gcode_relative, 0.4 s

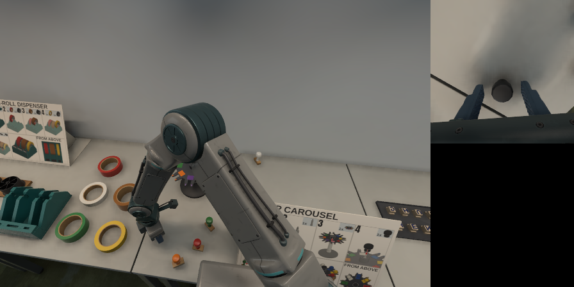R 283 413 25, 0 0 -100, -78 -63 0, 56. Base. Camera 4 160 813, 70 8 -71, 12 -99 0

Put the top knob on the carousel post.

G91 G1 X-0.2 Y0.0 Z-0.7
